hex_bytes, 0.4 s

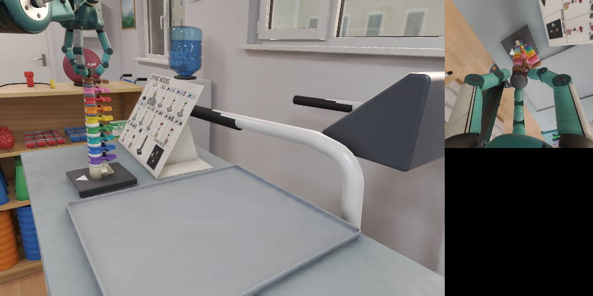R -333 62 779, 0 100 0, 93 0 -37, 38, tips 0 -27 153, 24 14 152, -23 14 152. Base. Camera 1231, 1 31 95, 100 -4 0

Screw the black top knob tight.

800800800800800800D3B8008768017BF7E88028467DC801800800800
